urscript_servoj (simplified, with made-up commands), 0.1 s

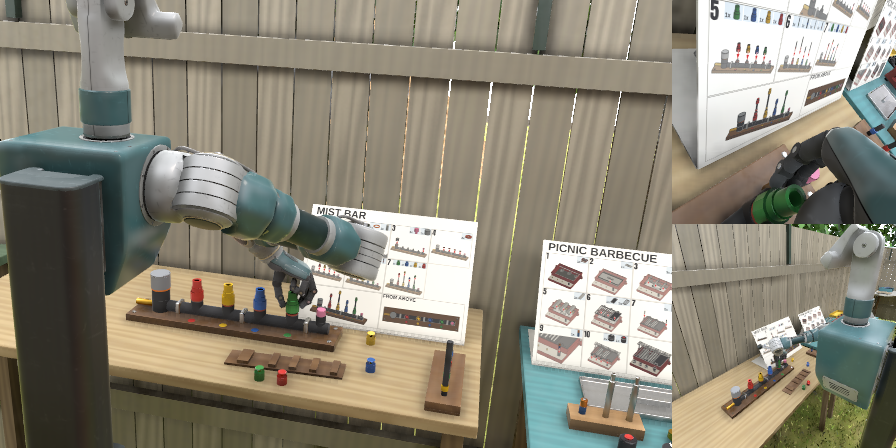R joints 56 38 -78 102 30 -106 121, 526 -175 89, 0 0 -100, 47 -88 1, 28, tips 17 24 125, 24 66 125, 7 67 125, -10 43 56, -22 41 51. Torso joints 821. Base. Camera -869 -568 745, 93 20 -30, 23 -97 5
servoj([0.9810, 0.6646, -1.3693, 1.7732, 0.5320, -1.8490, 2.1049])
rq_move(180)
set_thumb([0.017, 0.024, 0.125])
set_index([0.024, 0.066, 0.125])
set_middle([0.007, 0.067, 0.125])
set_ring([-0.010, 0.043, 0.056])
set_little([-0.022, 0.041, 0.051])
set_torso([0.821])
set_base([0.000, 0.000, 0.0000])

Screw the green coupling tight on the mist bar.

servoj([0.9813, 0.6639, -1.3698, 1.7717, 0.5347, -1.8477, 2.1009])
rq_move(158)
set_thumb([0.015, 0.019, 0.124])
set_index([0.024, 0.072, 0.125])
set_middle([0.007, 0.072, 0.125])
set_ring([-0.010, 0.042, 0.057])
set_little([-0.022, 0.041, 0.052])
set_base([0.000, 0.000, 0.0006])
